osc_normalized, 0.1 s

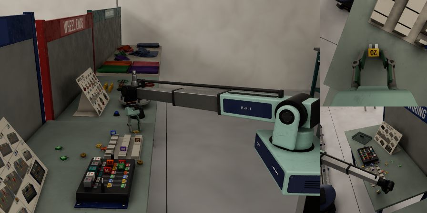R 704 -571 869, -19 38 -91, 89 45 0, 43. Base. Camera 556 1092 1578, 0 -95 -32, -100 -1 2

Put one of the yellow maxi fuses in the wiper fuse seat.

[0.000, 0.000, 0.000, 0.000, 0.000, 0.000, 0.67, 0.000, 0.000, 0.000]
